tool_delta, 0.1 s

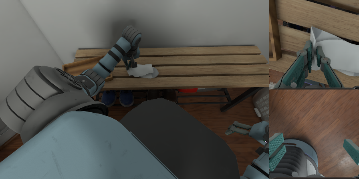R 445 589 90, 0 100 0, 72 0 -69, 120. L -39 572 489, -11 98 19, 96 5 29, 8. Camera 1078, -1 86 50, 100 1 0

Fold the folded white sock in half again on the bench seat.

R500500500500500500500 L502491517490487496514
